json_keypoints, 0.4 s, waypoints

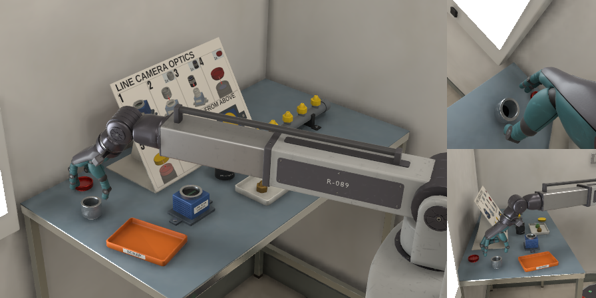R 853 123 76, 0 0 -100, 100 0 0, 77, tips 15 1 122, 24 93 122, 6 94 123, -9 31 78, -18 32 70. Camera -174 1270 1079, 43 -75 -51, -87 -50 1
{"arm": {"points": [852.8, 122.9, 196.3, 804.2, 122.7, 76.3, 901.6, 122.7, 76.4], "thumb": [14.9, 1.1, 122.3], "index": [23.8, 93.4, 122.0], "middle": [6.2, 93.8, 123.2], "ring": [-9.2, 31.4, 78.3], "little": [-18.3, 31.8, 70.1]}}

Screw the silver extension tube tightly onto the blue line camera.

{"arm": {"points": [851.4, 123.1, 171.5, 806.5, 123.0, 51.4, 896.5, 123.0, 51.5], "thumb": [15.0, 5.4, 122.3], "index": [23.8, 89.5, 122.5], "middle": [6.2, 90.4, 123.2], "ring": [-9.0, 31.4, 77.2], "little": [-18.1, 32.8, 70.9]}}
